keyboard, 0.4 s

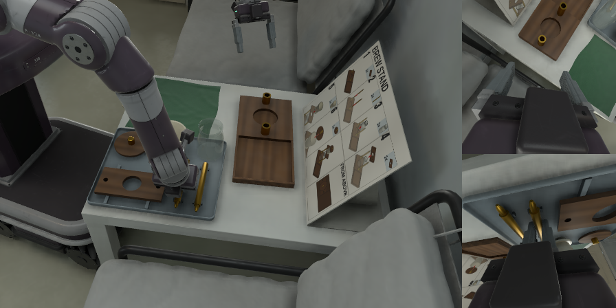R -72 817 626, 5 91 42, -99 0 11, 15. L 123 706 1079, 20 79 -58, -95 0 -33, 94. Base. Camera 844, 5 74 67, 100 -6 0

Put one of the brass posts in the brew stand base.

R> r33 s3 x15
